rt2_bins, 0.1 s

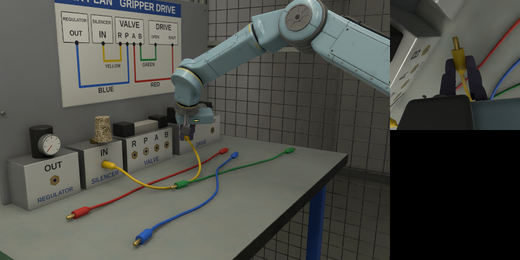R 773 -132 81, 31 -26 -91, -65 -76 -1, 15. Base. Camera 140 681 324, 58 -79 -21, -81 -59 0

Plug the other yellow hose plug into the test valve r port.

0 126 142 134 128 128 142 255 128 128 128
